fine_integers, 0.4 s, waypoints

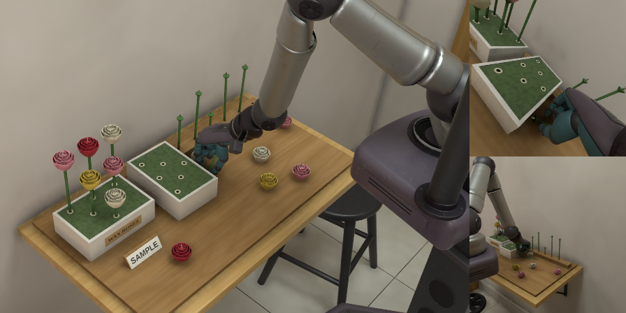R 454 281 823, 6 3 -100, 87 48 7, 7, tips 15 31 125, 16 62 126, 6 44 74, -10 40 66, -21 39 60. Base. Camera -476 985 1848, 58 -49 -65, -59 -80 7
45369,28091,82320,15787,26738,913,714,1491,3079,12452,1551,6233,12576,642,4352,7443,-984,4044,6627,-2105,3880,5966,0,0,0

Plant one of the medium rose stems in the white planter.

45356,28048,80606,15718,26750,846,782,1489,3112,12461,1548,6206,12585,638,4370,7387,-989,4050,6641,-2075,3878,5964,-56,-53,1
